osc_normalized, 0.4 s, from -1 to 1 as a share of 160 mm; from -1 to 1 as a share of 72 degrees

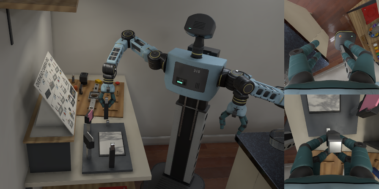R 305 -426 148, 22 10 -97, 56 -83 4, 19, tips 19 -15 130, 19 20 131, -19 5 130, -19 -4 131. L 361 300 300, 0 0 -100, 0 -100 0, 60, tips 19 38 131, 19 -38 131, -19 -37 131, -19 38 131. Base. Camera 1510 353 978, -81 -37 -46, -46 89 9

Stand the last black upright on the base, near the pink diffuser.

[0.023, 0.048, 0.000, 0.003, -0.001, 0.020, 0.93, 0.000, 0.000, 0.000, 0.000, 0.000, 0.000, 0.000, 0.000, 0.000, 0.000, 0.000, 0.000, 0.000, 0.000, 0.000, 0.000, 0.000, 0.000, -0.08, 0.000, 0.000, 0.000, 0.000, 0.000, 0.000, 0.000, 0.000, 0.000, 0.000, 0.000, 0.000, 0.000, 0.000, 0.000]
